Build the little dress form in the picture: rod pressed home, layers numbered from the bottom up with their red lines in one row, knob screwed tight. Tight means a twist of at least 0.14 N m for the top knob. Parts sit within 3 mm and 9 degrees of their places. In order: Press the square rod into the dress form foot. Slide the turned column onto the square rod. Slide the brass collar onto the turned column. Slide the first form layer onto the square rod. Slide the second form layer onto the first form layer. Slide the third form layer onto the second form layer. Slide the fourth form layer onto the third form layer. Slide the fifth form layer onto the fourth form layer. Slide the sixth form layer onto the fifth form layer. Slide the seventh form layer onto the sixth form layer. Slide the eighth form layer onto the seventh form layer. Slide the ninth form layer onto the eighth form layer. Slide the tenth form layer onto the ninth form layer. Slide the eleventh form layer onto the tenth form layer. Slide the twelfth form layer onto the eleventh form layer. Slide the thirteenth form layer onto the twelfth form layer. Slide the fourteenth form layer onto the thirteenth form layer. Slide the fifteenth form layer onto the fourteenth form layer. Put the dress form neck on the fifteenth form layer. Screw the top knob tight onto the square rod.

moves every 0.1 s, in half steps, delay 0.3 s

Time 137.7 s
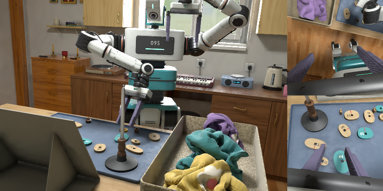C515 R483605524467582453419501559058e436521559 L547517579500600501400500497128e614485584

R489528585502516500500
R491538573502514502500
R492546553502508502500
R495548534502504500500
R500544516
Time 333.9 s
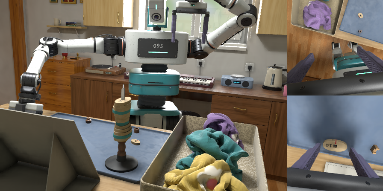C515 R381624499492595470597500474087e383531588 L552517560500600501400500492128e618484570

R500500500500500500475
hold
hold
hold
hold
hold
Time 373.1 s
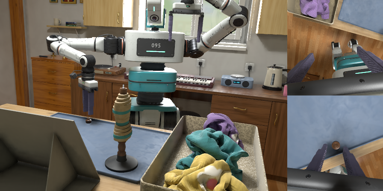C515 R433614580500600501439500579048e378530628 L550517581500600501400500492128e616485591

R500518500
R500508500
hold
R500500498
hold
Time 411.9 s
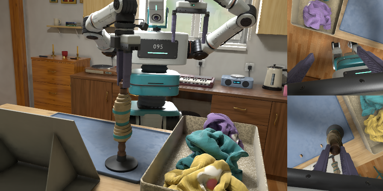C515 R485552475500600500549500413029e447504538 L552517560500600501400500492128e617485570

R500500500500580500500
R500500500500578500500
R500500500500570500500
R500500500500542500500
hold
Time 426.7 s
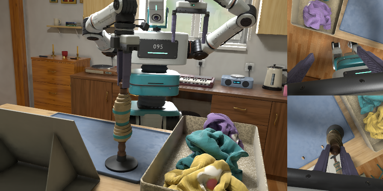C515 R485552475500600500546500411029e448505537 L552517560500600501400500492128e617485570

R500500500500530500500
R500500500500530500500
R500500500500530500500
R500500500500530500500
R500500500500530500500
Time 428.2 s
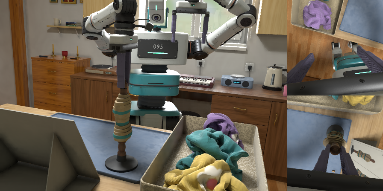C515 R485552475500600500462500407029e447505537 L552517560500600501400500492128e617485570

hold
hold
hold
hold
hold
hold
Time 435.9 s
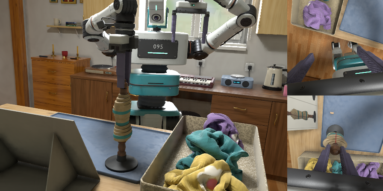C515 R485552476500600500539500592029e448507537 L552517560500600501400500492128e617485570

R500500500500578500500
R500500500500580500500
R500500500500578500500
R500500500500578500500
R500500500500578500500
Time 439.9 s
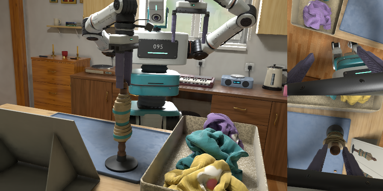C515 R485552475500600500460500408045e447505537 L552517560500600501400500492128e617485570

R500500500500440500500
R500500500500438500500
R500500500500440500500
R500500500500440500500
R500500500500440500500
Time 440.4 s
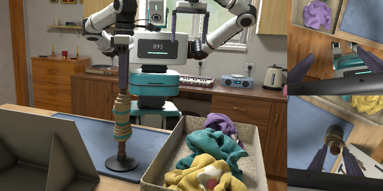C515 R485552475500600500497500400045e447506537 L552517560500600501400500492128e617485570

R498500500500440500500
R498500500500440500500
R500500500500440500500
R502500500500440500500
R502500498500438500500
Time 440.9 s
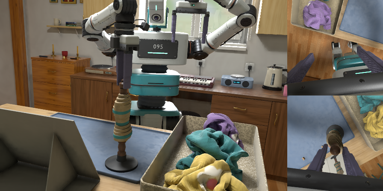C515 R485552475500600500552500415045e447506537 L552517560500600501400500492128e617485570

R500500498500438500500
R500500500500440500500
R500500500500440500500
R500500500500440500500
R500500500500440500500
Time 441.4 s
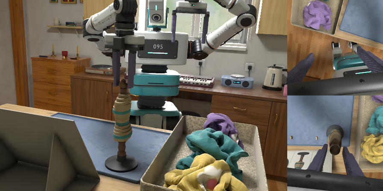C515 R485552475500600500591500458045e448506537 L552517560500600501400500492128e617485570

R500500500500440500500
R500500500500440500500
R500500500500440500500
R500500500500438500500
R500500500500438500500
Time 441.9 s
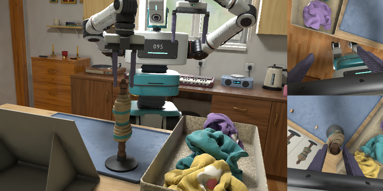C515 R485552476500600500599500514045e448507537 L552517560500600501400500492128e617485570

R500500500500440498500
R498500500500440498500
R498500500500440500500
R500500502500440500500
R502500502500446500500
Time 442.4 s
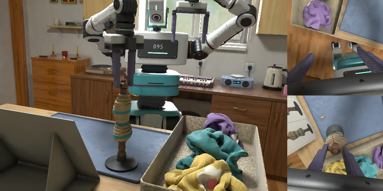C515 R485552476500600500575500567045e448507537 L552517560500600501400500492128e617485570

R500500500500468500500
hold
hold
hold
hold
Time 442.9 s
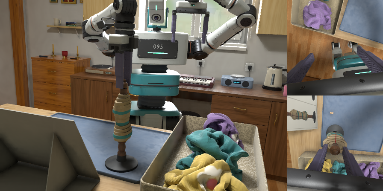C515 R485552476500600500540500592045e447507537 L552517560500600501400500492128e617485570

hold
hold
R500500500500500500494
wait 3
R500500500500500500494
hold
R500500500500500500494
hold
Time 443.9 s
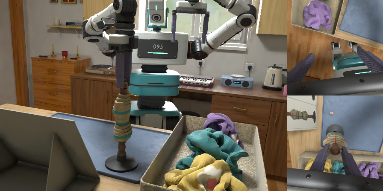C515 R485552476500600500540500592033e447507537 L552517560500600501400500492128e617485570

R500500500500500500494
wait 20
R500500500500508500500
R500500500500536500500
R500500500500564500500
R500500500500576500500
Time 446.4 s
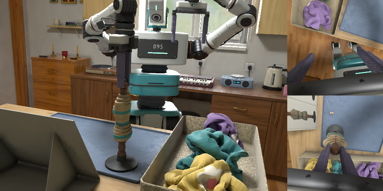C515 R485552476500600500541500591029e447507537 L552517560500600501400500492128e617485570

R500500500500578500500
R500500500500578500500
R500500500500578500500
R500500500500578500500
R500500500500578500500
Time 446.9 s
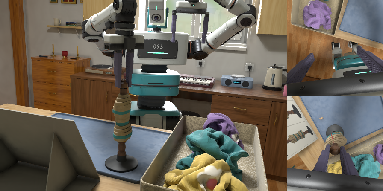C515 R485552476500600500586500550029e447507537 L552517560500600501400500492128e617485570

R500500500500578500500
R500500500500578500500
R500500500500578500500
R500500500500580500500
R500500500500580500500
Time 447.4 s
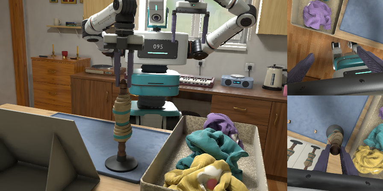C515 R485552476500600500598500478029e447507537 L552517560500600501400500492128e617485570

R500500500500578500500
R500500500500578500500
R500500500500578500500
R500500500500578500500
R500500500500578500500
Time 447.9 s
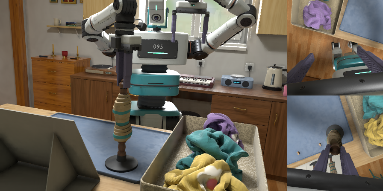C515 R485552475500600500556500417029e447507537 L552517560500600501400500492128e617485570

R500500500500578500500
R500500500500578500500
R500500500500570500500
R500500500500542500500
hold
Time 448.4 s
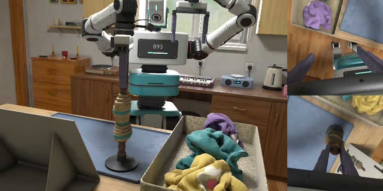C515 R485552475500600500485500401029e447506537 L552517560500600501400500492128e617485570

hold
R500500500500500500516
hold
hold
hold
hold
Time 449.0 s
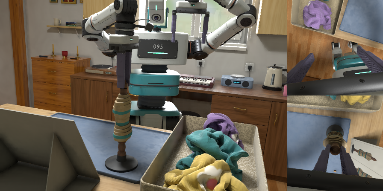C515 R485552475500600500460500408029e447506537 L552517560500600501400500492128e617485570

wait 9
R500500500500494500500
R500500500500472500500
R500500500500450500500
R500500500500440500500
R500500500500438500500
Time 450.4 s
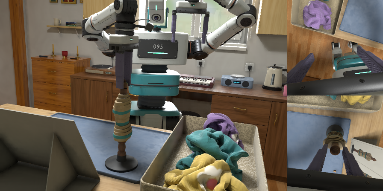C515 R485552475500600500462500407045e447506537 L552517560500600501400500492128e617485570

R500500500500440500500
R500500500500440500500
R500500500500440500500
R500500500500440500500
R500500500500440500500
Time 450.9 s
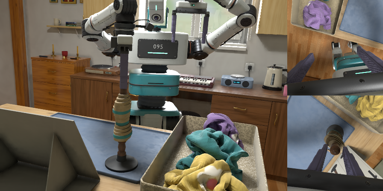C515 R485552475500600500515500401045e447506537 L552517560500600501400500492128e617485570

R500500500500440500500
R500500500500440500500
R500500500500438500500
R500500500500438500500
R500500498500440500500
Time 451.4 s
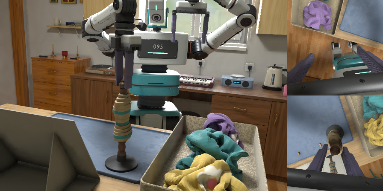C515 R485552475500600500566500425045e447507537 L552517560500600501400500492128e617485570

R500500498500440500500
R502500500500440500500
R502500502500440500500
R500500502500440500500
R498500500500440500500
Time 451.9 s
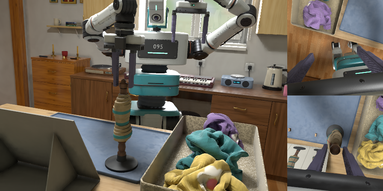C515 R485552475500600500597500474045e448507537 L552517560500600501400500492128e617485570

R498500500500440500500
R500500500500440500500
R500500500500438500500
R500500500500438500500
R500500500500440500500
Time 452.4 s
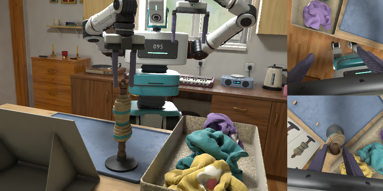C515 R485552476500600500595500531045e447507537 L552517560500600501400500492128e617485570

R500500500500440500500
R500500498500440500500
R500500500500446500500
R500500500500468500500
hold
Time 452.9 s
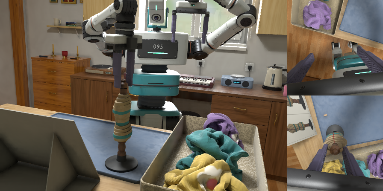C515 R485552476500600500562500579045e447507536 L552517560500600501400500492128e617485570

hold
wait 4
R500500500500500500494
hold
hold
R498500502500500500494
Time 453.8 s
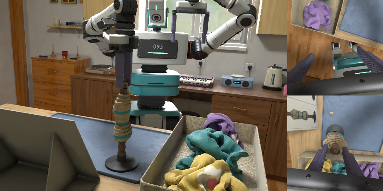C515 R485552476500600500540500592045e448508536 L552517560500600501400500492128e617485570

hold
R500500500500500500494
hold
R502500500500500500494
hold
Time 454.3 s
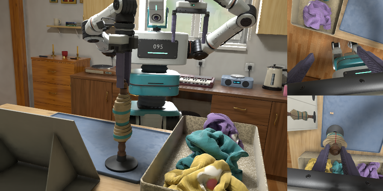C515 R485552476500600500540500592029e447508536 L552517560500600501400500492128e617485570

hold
hold
hold
hold
hold
hold
R500500500
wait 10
R500500500500508500500
R500500500500536500500
R502500500500564500500
R502500500500576500500
R502500500500578500500
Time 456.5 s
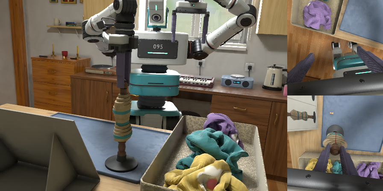C515 R485552476500600500542500591029e447508536 L552517560500600501400500492128e617485570

R500500500500578500500
R500500500500578500500
R500500500500578500500
R502500500500578500500
R502500498500578500500
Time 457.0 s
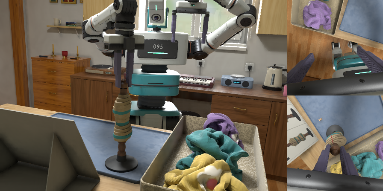C515 R485552476500600500590500544029e447507537 L552517560500600501400500492128e617485570

R500500498500578500500
R500500500500578500500
R500500498500580500500
R500500500500580500500
R500500500500578500500
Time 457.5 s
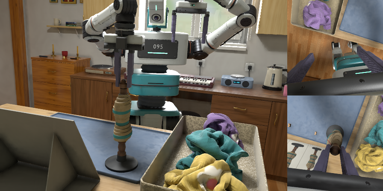C515 R485552476500600500596500471029e447507537 L552517560500600501400500492128e617485570

R500500500500578500500
R500500498500578500500
R500500498500578500500
R500500500500578500500
R500500500500578500500
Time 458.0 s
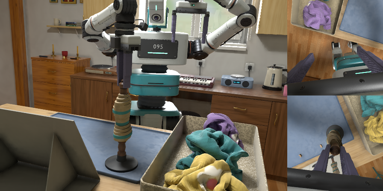C515 R485552475500600500550500413029e447507537 L552517560500600501400500492128e617485570

R498500500500578500500
R498500500500570500500
R500500500500542500500
hold
hold
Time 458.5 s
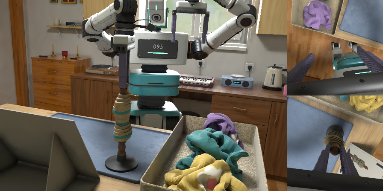C515 R485552475500600500478500402029e447507537 L552517560500600501400500492128e617485570

R500500500500500500516
hold
hold
hold
hold
hold
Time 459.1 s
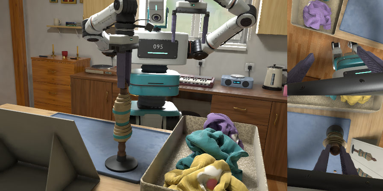C515 R485552475500600500460500408029e447507537 L552517560500600501400500492128e617485570

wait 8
R500500500500494500500
R500500500500472500500
R500500500500450500500
R500500500500440500500
R498500500500438500500
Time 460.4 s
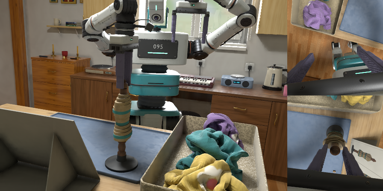C515 R485552475500600500465500406045e447507537 L552517560500600501400500492128e617485570

R498500500500440500500
R500500500500440500500
R500500500500440500500
R500500500500440500500
R500500500500440500500
